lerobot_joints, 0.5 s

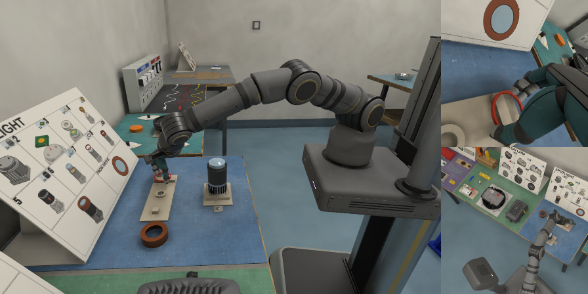R joints -32 60 -17 56 -25 55 83, 635 147 846, 0 0 -100, 70 -72 0, 45, tips 13 10 104, 18 68 105, 3 69 105. Torso joints 505. Base. Camera 377 730 1256, 12 -88 -45, -99 -13 0
{"j1.pos": -32.1, "j2.pos": 59.8, "j3.pos": -17.2, "j4.pos": 56.2, "j5.pos": -24.7, "j6.pos": 54.5, "j7.pos": 83.3, "grip.pos": 56, "thumb_x.pos": 12.7, "thumb_y.pos": 10.4, "thumb_z.pos": 104.2, "index_x.pos": 18.1, "index_y.pos": 68.0, "index_z.pos": 105.1, "middle_x.pos": 3.3, "middle_y.pos": 68.9, "middle_z.pos": 104.9, "t1.pos": 505.4, "forward.pos": 0.0, "left.pos": 0.0, "turn_left.pos": 0.0}

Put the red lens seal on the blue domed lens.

{"j1.pos": -32.0, "j2.pos": 56.8, "j3.pos": -17.0, "j4.pos": 55.3, "j5.pos": -24.3, "j6.pos": 57.8, "j7.pos": 80.9, "grip.pos": 38, "thumb_x.pos": 12.7, "thumb_y.pos": 17.5, "thumb_z.pos": 104.3, "index_x.pos": 17.3, "index_y.pos": 61.6, "index_z.pos": 105.1, "middle_x.pos": 3.2, "middle_y.pos": 65.9, "middle_z.pos": 105.2, "t1.pos": 505.4, "forward.pos": -0.1, "left.pos": 0.0, "turn_left.pos": 0.0}
